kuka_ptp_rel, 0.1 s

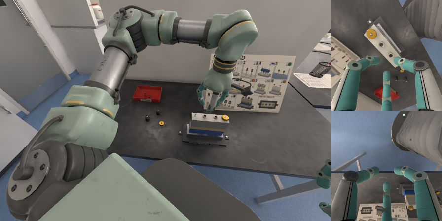R joints 95 45 -60 133 -121 145 126, 326 -204 1032, 0 0 -100, 0 100 0, 41, tips 0 -29 146, 24 14 146, -24 14 146. L joints 112 30 -97 104 -106 109 -122, 460 116 1011, 0 0 -100, -94 -35 0, 36, tips 0 26 146, 23 -13 146, -22 -13 146. Torso joints 295. Base. Head 37 46. Camera 90 48 1331, 55 42 -72, 60 -80 0

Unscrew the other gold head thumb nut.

R: PTP_REL {A1 0.02, A2 -0.06, A3 0.00, A4 0.00, A5 0.00, A6 0.02, A7 0.05}
R: GRIP(40.8)
L: PTP_REL {A1 -0.49, A2 -2.32, A3 -0.80, A4 -2.07, A5 0.47, A6 -1.41, A7 -9.46}
L: GRIP(36.4)
